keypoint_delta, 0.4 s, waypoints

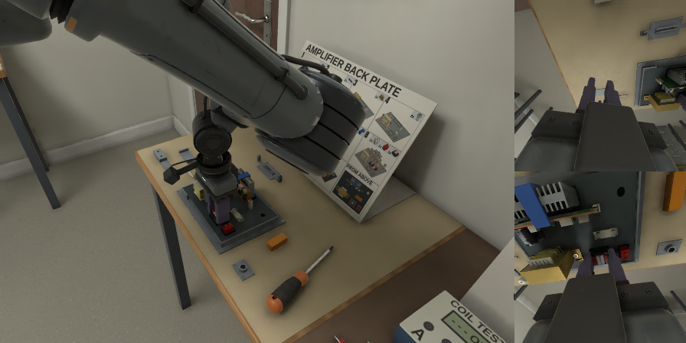R -85 593 587, 0 100 0, 54 0 -84, 29. L -105 512 878, 0 100 0, 22 0 -98, 20. Base. Camera 630, 0 63 78, 100 0 0

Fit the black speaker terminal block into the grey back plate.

R500503500515501477484500525 L500500500 B500500500
